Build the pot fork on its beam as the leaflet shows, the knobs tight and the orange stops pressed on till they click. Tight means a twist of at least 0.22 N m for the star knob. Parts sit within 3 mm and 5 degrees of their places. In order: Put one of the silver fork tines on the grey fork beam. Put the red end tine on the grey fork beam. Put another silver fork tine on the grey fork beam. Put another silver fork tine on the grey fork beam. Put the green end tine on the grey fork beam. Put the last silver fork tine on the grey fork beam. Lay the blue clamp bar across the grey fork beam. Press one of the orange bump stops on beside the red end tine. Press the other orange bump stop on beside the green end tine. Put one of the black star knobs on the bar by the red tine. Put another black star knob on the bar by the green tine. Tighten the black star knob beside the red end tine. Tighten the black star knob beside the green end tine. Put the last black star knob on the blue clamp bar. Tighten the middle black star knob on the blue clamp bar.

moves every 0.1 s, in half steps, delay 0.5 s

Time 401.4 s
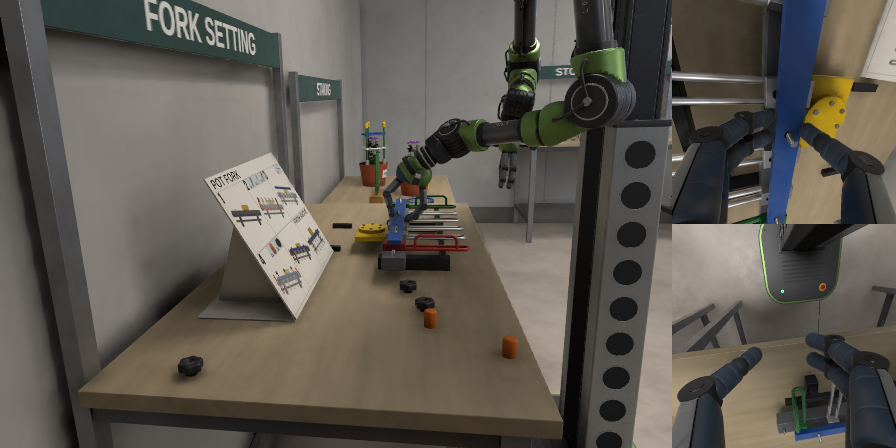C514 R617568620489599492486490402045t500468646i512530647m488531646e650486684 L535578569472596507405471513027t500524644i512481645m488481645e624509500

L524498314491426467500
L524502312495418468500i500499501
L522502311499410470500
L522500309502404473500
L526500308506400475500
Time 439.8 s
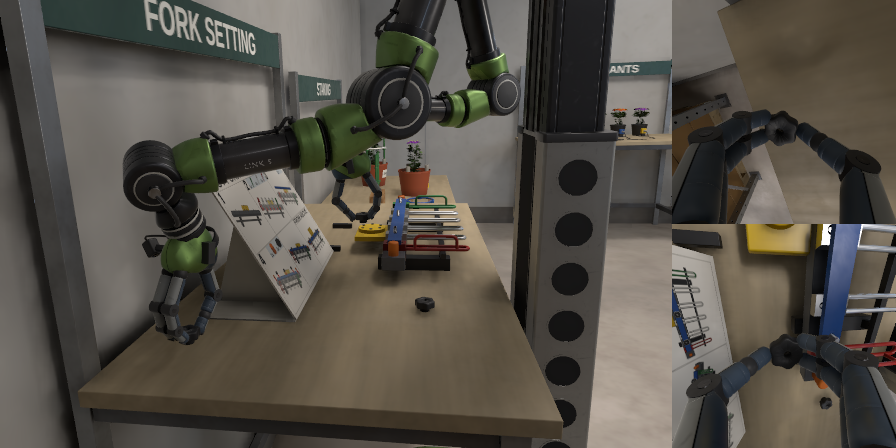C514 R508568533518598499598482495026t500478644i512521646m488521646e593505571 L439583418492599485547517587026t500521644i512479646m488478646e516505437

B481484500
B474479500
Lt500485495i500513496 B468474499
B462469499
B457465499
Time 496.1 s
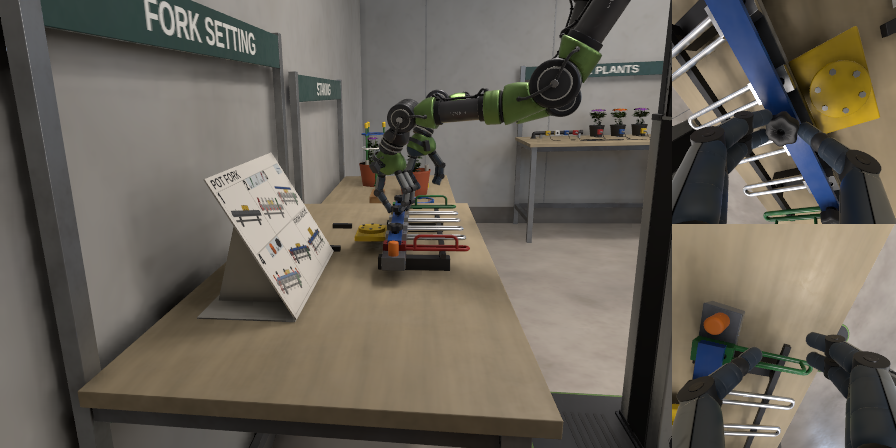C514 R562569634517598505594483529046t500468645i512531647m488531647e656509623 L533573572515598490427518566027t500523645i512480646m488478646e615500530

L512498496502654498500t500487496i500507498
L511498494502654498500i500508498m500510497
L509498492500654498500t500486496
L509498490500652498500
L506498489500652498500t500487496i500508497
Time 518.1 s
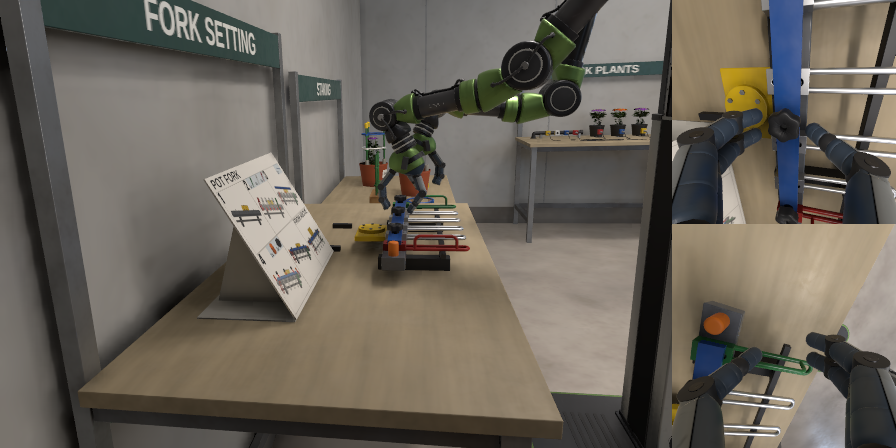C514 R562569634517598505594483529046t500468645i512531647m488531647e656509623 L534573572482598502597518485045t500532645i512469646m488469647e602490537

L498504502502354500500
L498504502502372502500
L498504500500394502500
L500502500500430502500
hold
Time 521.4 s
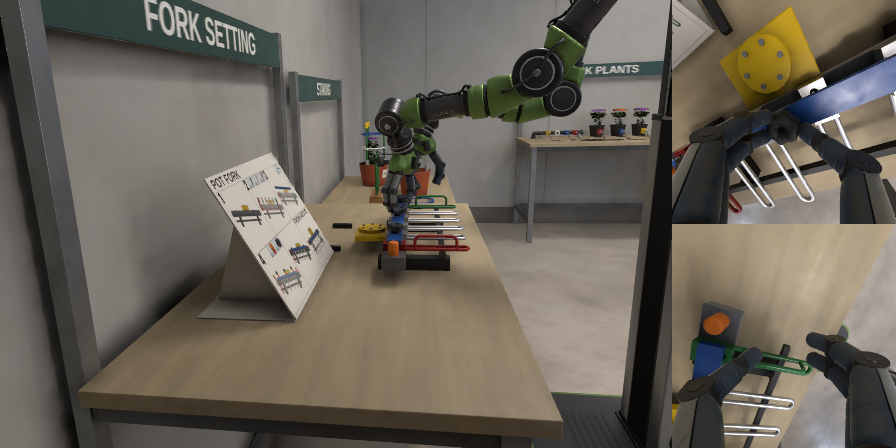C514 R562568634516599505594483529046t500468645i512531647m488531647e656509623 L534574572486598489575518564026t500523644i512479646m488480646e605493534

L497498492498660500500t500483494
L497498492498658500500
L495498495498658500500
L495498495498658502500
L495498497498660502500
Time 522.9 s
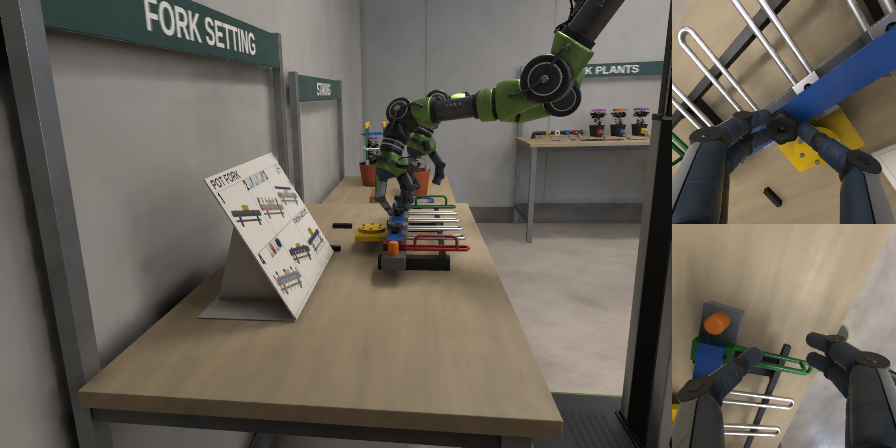C514 R562569634517598505594483529046t500468645i512531647m488531647e655509623 L533574571516598509416519449026t500522644i512479646m488480646e613497535

L502498498502508500500
Lt500486495i500512496m500512496
Lt500487496
hold
Lt500490497i500509497m500509497
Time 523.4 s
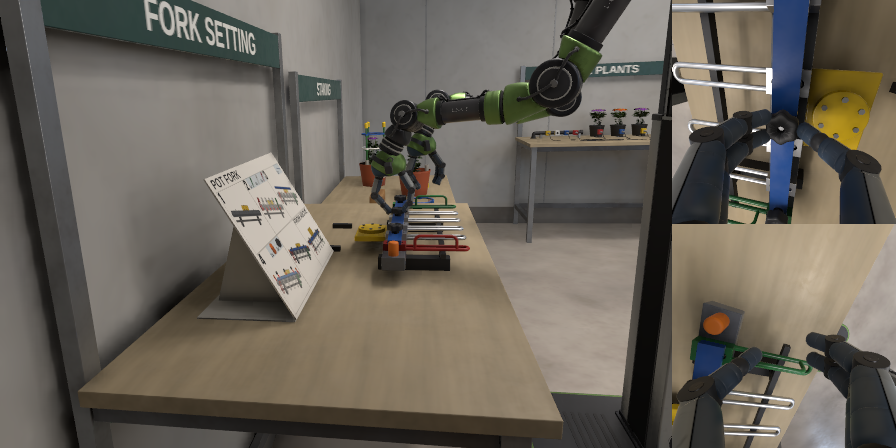C514 R562568634516599505594483529046t500468645i512531647m488531647e656509623 L532574572517598496404517521026t500522644i512479646m488479646e616500532

L502496498t500497499i500503499m500503499
L501496496500494500500t500501500i500499500m500499500
L501492496500472500500t500502500i500498500m500498500
L503492493500442498500t500503500i500497500m500497500
L503492493500408498500t500504500i500496500m500497500
L505494493500382498500t500507500i500493500m500492499
L505496493500362500500m500494500
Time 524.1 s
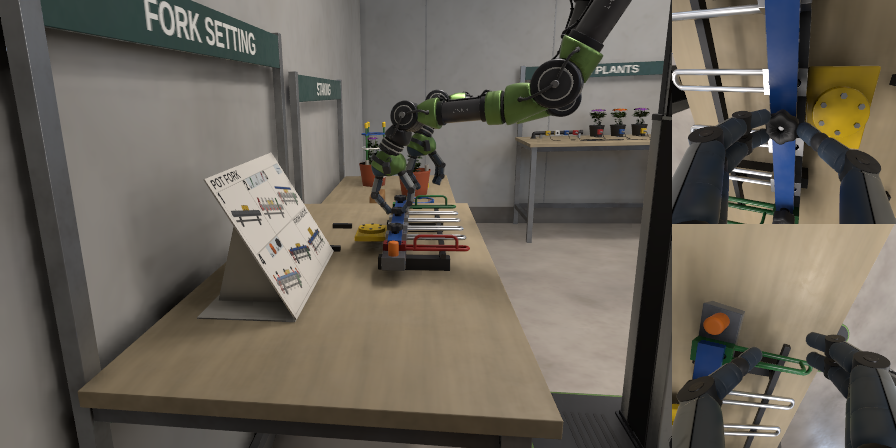C514 R562569634517599505594483529046t500468645i512531647m488531647e655509623 L532574572516599496405517525028t500523645i512478646m488478647e616500532

L505498493500350500500
L505500493498344502500t500502500
L505498495498342500500
L505498495498340500500t500501501
L506496497498340500500
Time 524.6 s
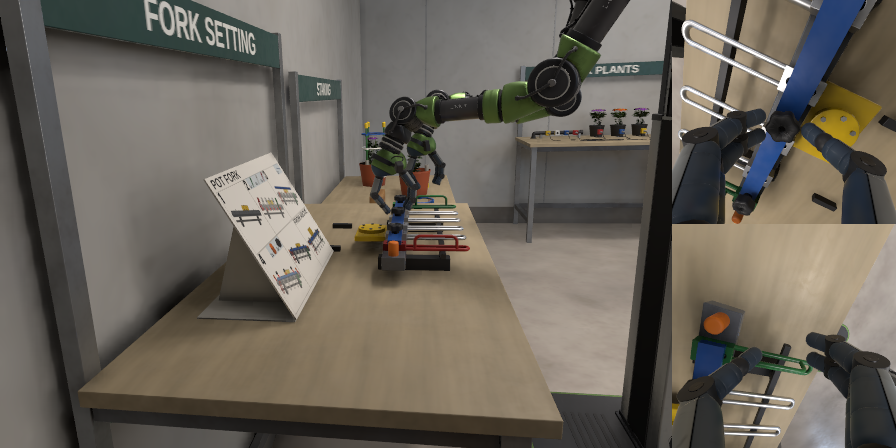C514 R562568634517598505594483529046t500468645i512531647m488531647e656509623 L533573571518598505405518475040t500528645i512472646m488472646e615499533

L508498497498340498500
L508498499498342498500
L508498499500342498500
L508498501500342498500
L508496501500342498500
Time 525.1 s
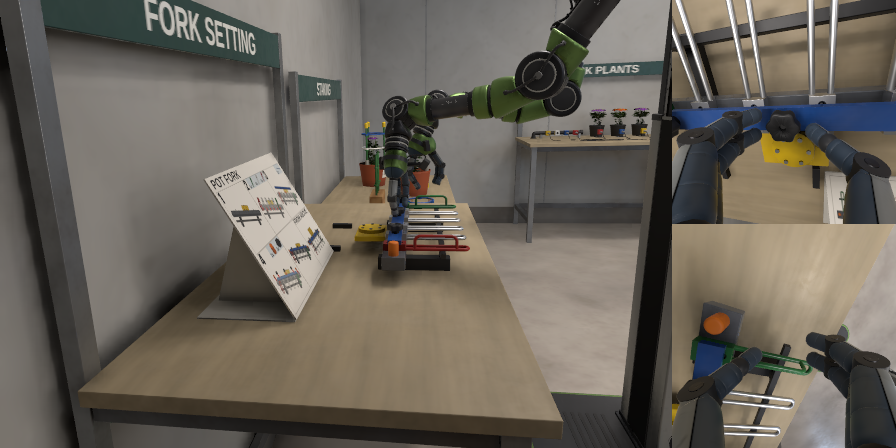C514 R562569634517598505594483529046t500468645i512531647m488531647e656509623 L533573571504598518478518404046t500532645i512469646m488469647e610495537

L507496503500342498500
L505496503500342498500
L503498504502340498500
L503498504502340498500
L503498504502340500500
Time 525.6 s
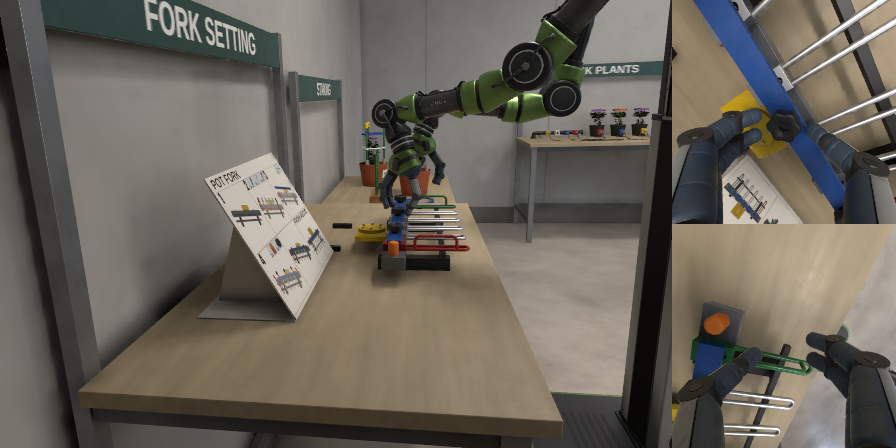C514 R562569634517598505594483529046t500468645i512531647m488531647e656509623 L534573571486598512575518437046t500532646i512469646m488469647e603490538

L501498504502340500500
L498498502502342500500
L498502502502346500500
L498504500502354500500
L498504500502372502500
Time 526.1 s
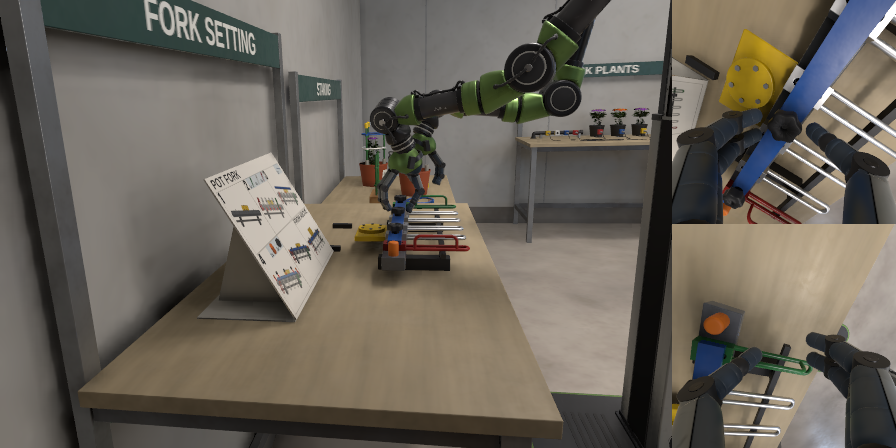C514 R562569634517598505594483529046t500468645i512531647m488531647e656509623 L534573572484598492590518539046t500532646i512469646m488469647e603491535

L498504500502394502500
L500502500502432502500
L502502500502464502500
hold
hold
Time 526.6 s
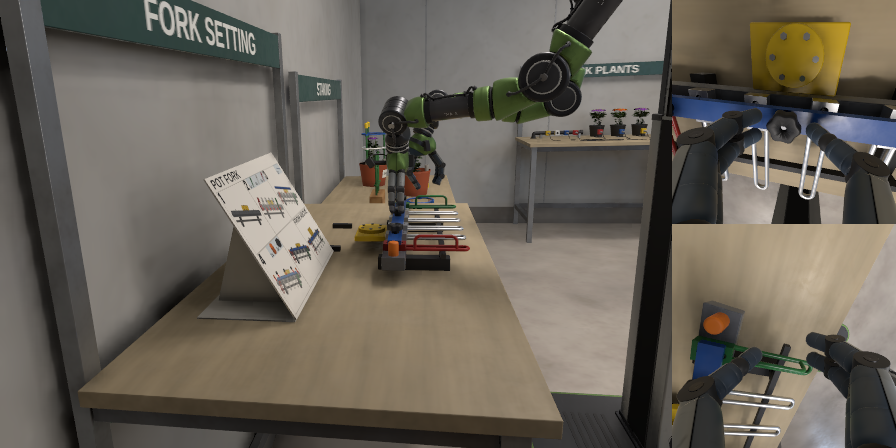C514 R562568634517598505594483529046t500468645i512531647m488531647e656509623 L533573572499598482510518598046t500532646i512469646m488469647e609496532

L502498500
hold
Lt500491500i500508500m500509500
Lt500497499i500502500m500502500
Lt500488497i500508498m500509498
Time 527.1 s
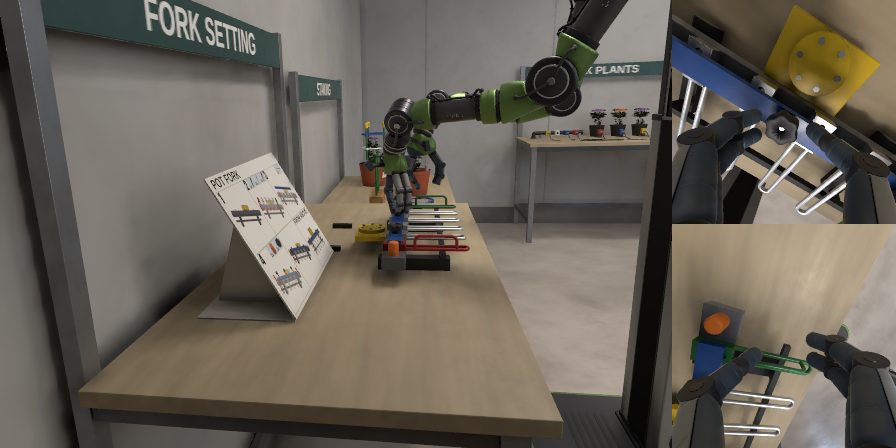C514 R562569634517598505594483529046t500468645i512531647m488531647e656509623 L533574573505599484471517594046t500532646i512469646m488469647e613499530

Lt500494500i500505500m500505500
Lt500496500
Lt500503501i500503501m500499501
Lt500498499i500501500m500502499
Lt500488496i500508498m500509497
Lt500479492i500514495m500515495
Lt500484495i500511497m500512497
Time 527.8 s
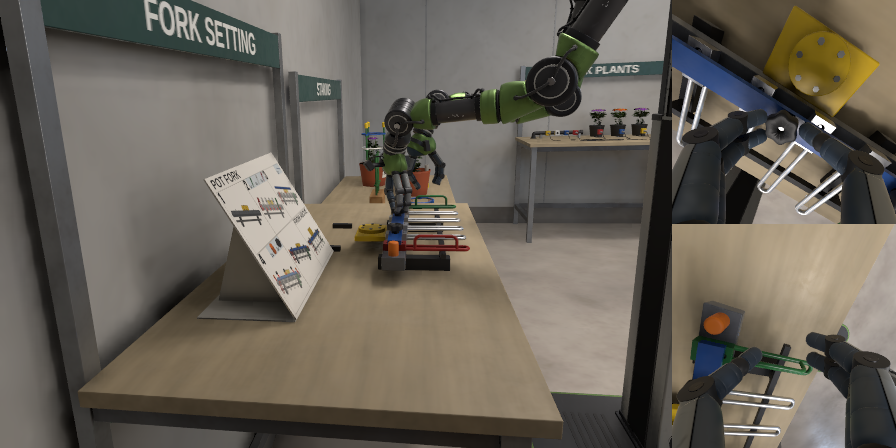C514 R562569634517598505594483529046t500468645i512531647m488531647e656509623 L533574573505599484472517594030t500523644i512476646m488476646e613499530

L504498497500514500500
L504498497498536500500t500487496i500510497
L506498497498568500500m500511497
L508498497500596500500t500485495i500511497m500511497
L508498497500620500500t500484494i500512496m500512496
L507498495500634500500t500482494i500513496m500513496
L507498495500642498500t500483494i500512496
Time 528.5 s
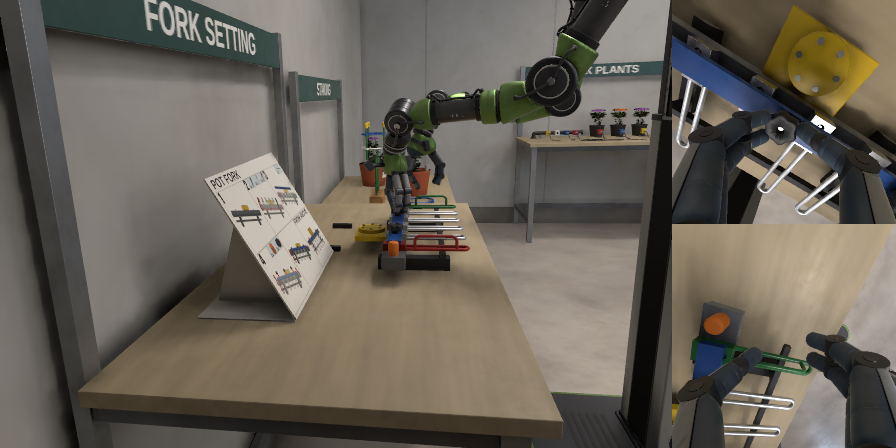C514 R562569634517598505594483529046t500468645i512531647m488531647e656509623 L533574573505599484473517595026t500522644i512478646m488478646e613499530

L507498493500646498500
L507498491500648498500i500511496m500512496
L505498491500648498500
L502498489500648498500
L502498489500648498500
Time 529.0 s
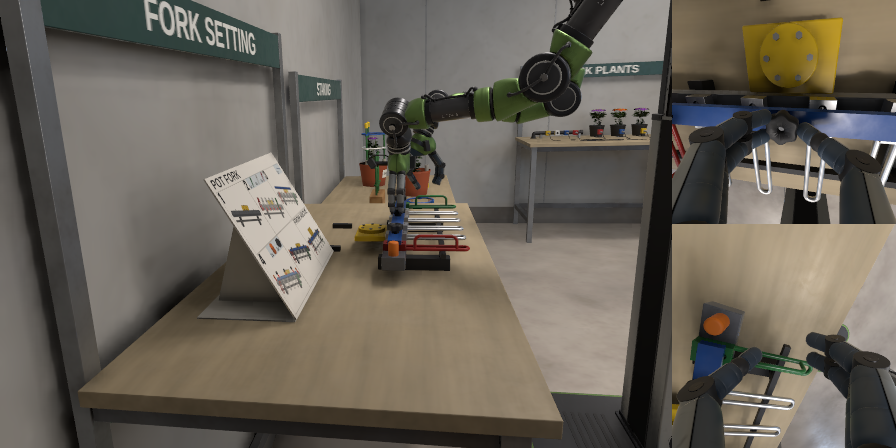C514 R562569634517599505594483529046t500468645i512531647m488531647e656509623 L534574573493598483534518592026t500522645i512479646m488479646e609496532

L500498490498648498500
L498498490498648500500
L498498490498648500500
L497498492498648500500
L495498493498648500500
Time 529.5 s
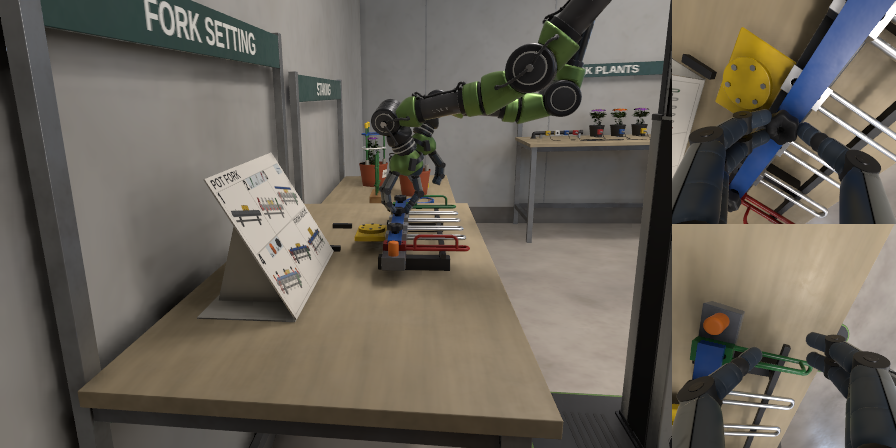C514 R562569634516599505594483529046t500468645i512531647m488531647e656509623 L534574572482598497596518520026t500522645i512479646m488479646e603491536

L495498495498648500500
L495498495498646502500
L495498497498646502500
L496498499498646502500
L496498501498648502500
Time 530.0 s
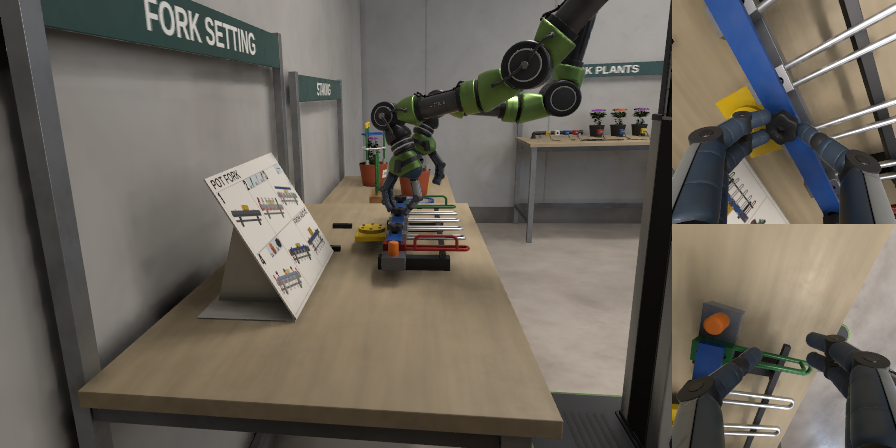C514 R562569634517599505594483529046t500468645i512531647m488531647e655509623 L534574571488598514567518428026t500522644i512478646m488479646e602490539

L496498503500648502500
L496498503500646502500
L498498502500644502500
L501498504500640502500
L501498504500626502500
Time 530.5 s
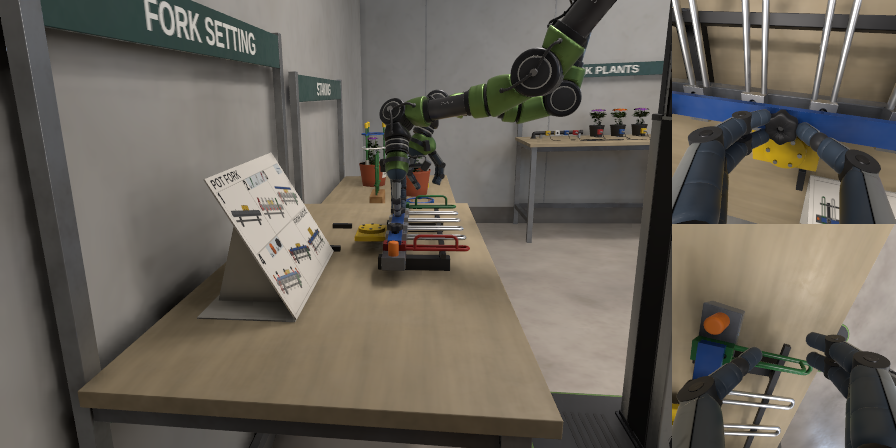C514 R562569634517598505594483529046t500468645i512531647m488531647e655509623 L533574571505598517474518405026t500521644i512478646m488478646e608494537

L502498502500608502500
L502498498500580502500t500486495i500514495
L501498496502548500500
L501498494502524500500t500488496m500509497
Lt500489496m500508498
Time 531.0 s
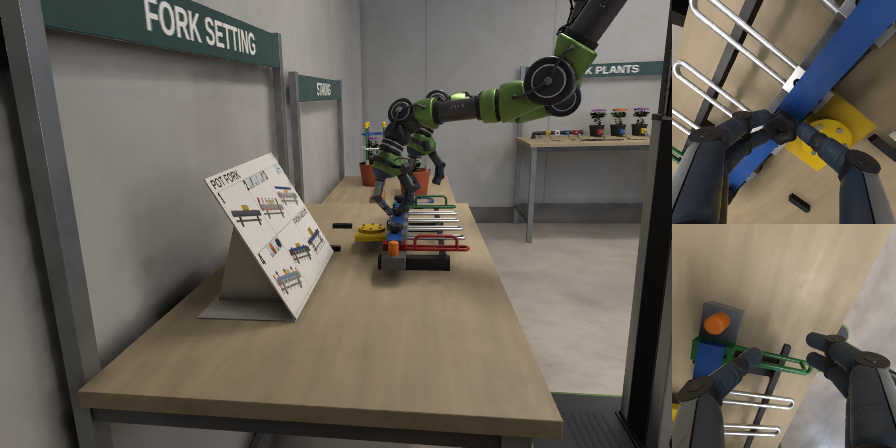C514 R562569634517598505594483529046t500468645i512531647m488531647e656509623 L532574571517598505406518471026t500521644i512478646m488478646e614499534

Lm500507498
hold
Lt500492498i500511497m500505499
Lt500497499i500504499m500502499
L500492490t500501500i500499500m500499500
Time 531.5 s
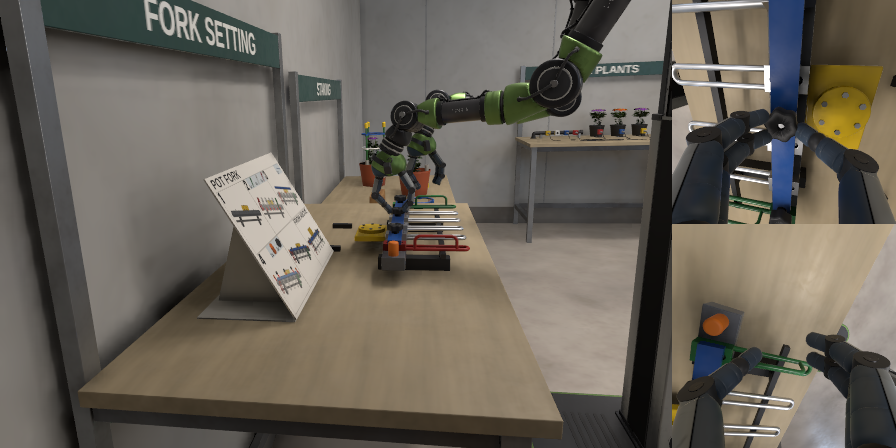C514 R563569634516599505594483529046t500468645i512531647m488531647e656509623 L533574573516599496404517523023t500519644i512476646m488481645e616500532

L502472489t500502500i500498500m500498500
L506446485t500503500i500497500m500497500
L522410472500498498500t500504500i500496500m500497500
L542388461500496498500t500509501i500495500m500492500
L559374450500494498500t500508501m500492500
L568376444500494498500t500507501
L563394449500494498500
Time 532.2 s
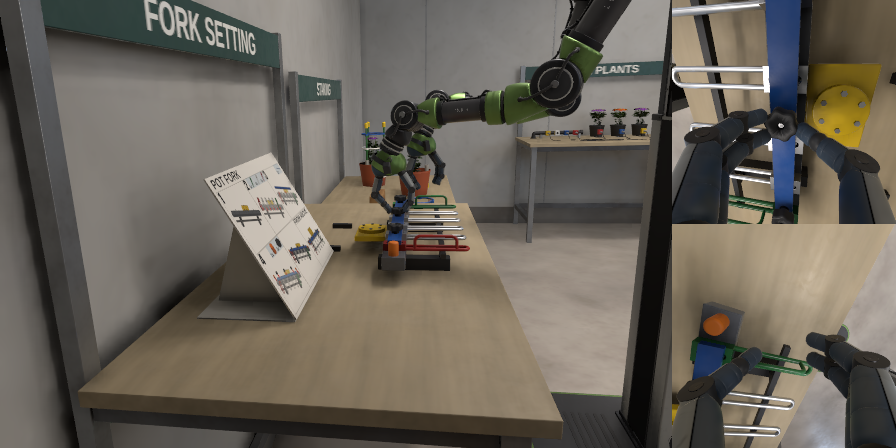C514 R562569634517599505594483529046t500468645i512531647m488531647e655509623 L532573573516599496404517524027t500521644i512474647m488479646e616500531

L552418459
L532450474
L518474485t500501500m500499500
L507490495498498498500
hold
